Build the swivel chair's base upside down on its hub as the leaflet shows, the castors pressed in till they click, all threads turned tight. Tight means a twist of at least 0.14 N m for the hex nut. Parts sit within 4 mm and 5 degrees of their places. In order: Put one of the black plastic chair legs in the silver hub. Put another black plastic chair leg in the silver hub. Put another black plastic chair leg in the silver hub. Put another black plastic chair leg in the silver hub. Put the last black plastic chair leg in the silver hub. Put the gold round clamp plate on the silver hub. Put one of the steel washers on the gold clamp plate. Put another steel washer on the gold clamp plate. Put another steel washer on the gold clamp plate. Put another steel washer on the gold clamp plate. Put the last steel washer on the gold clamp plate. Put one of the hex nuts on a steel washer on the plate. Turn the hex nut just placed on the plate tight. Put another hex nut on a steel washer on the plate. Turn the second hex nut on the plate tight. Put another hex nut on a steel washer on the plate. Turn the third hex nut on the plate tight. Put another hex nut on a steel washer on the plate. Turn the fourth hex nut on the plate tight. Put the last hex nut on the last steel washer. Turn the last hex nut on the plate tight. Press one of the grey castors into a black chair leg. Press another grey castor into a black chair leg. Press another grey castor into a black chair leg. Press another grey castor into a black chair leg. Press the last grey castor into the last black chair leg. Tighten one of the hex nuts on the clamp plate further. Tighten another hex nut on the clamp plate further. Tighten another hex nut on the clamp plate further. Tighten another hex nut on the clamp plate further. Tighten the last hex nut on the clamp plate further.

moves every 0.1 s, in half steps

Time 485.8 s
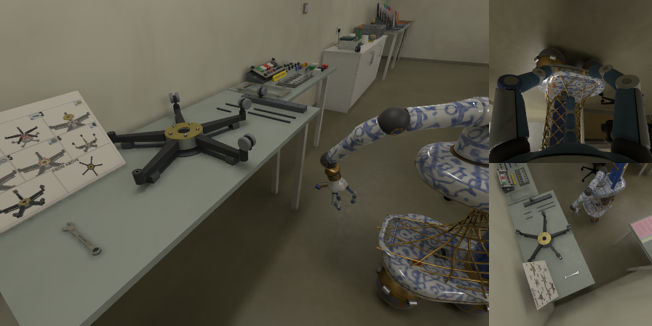C534 R614712470539591483570483569066t500459647i535520647m465521647e625591443

R501532501e499534496
R500522500
R500510500
Re500504500
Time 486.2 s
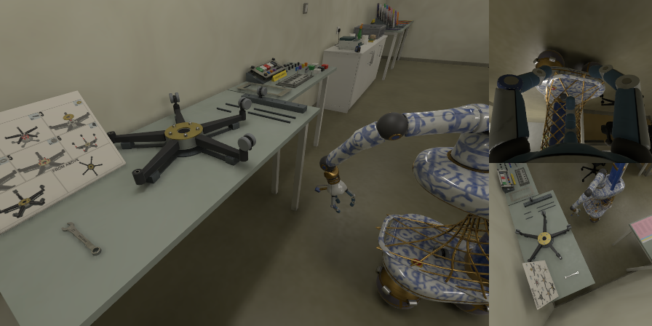C534 R614717470539591483570483569066t500459647i535520647m465521647e625596443

hold
hold
hold
R518496496497502500500
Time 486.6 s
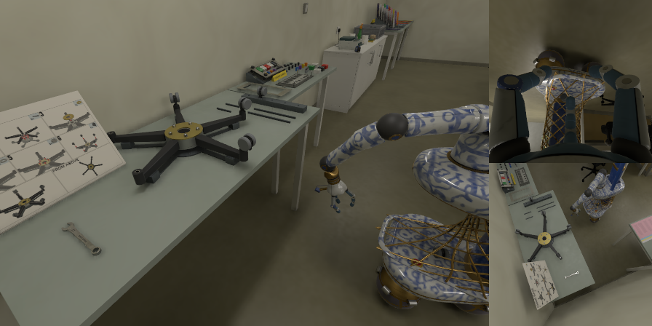C534 R614717470539591483570483569066t500459647i535520647m465521647e625596443

R540492491496502499500
R562488485496504499500
R578484481494504497500
R588482479493504496500
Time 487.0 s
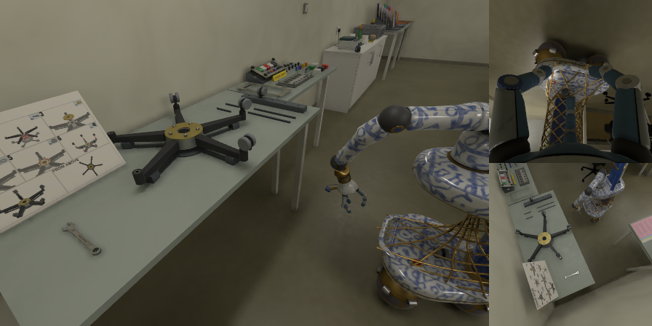C534 R629714466539590479572485568066t500459647i535520647m465521647e625589443

R589482478490504496500
R590482479490506496500
R590480479491506494500
R589480478491506494500
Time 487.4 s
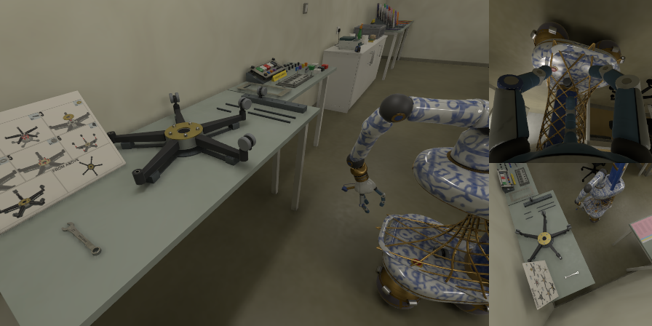C534 R645711462540587472574487566066t500459647i535520647m465521647e625581447

R590482479493506496500
R590482479493504496500e506484525
R589484478491504494500e506490528
R590490477491504494500
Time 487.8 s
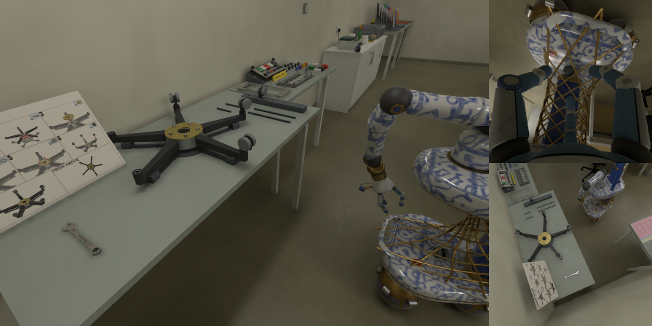C534 R666707456541584465576489564066t500459647i535520647m465521647e627577453

R590498477491506494500
R589508472491506494500
R587518471491504494500
R583528470493504496500
